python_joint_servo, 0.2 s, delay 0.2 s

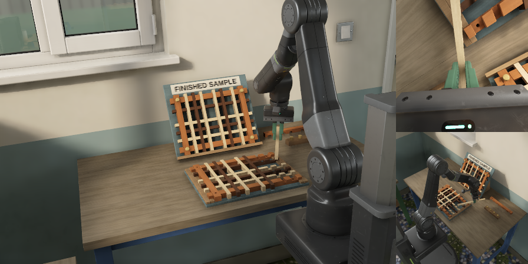R joints -1 32 96 -1 48 -150, 520 -63 876, 7 -1 -100, 48 88 3, 11. Torso joints 389. Base. Camera -788 621 1481, 90 -25 -36, -29 -95 -6
arm.servo_j([-0.009, 0.565, 1.669, -0.011, 0.833, -2.625])
arm.gripper.move(0.011)
torso.move(0.389)
base.move(0.000, 0.000, 0.000)

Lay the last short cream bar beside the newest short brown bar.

arm.servo_j([-0.215, 0.442, 1.886, -0.005, 0.798, -2.795])
arm.gripper.move(0.000)
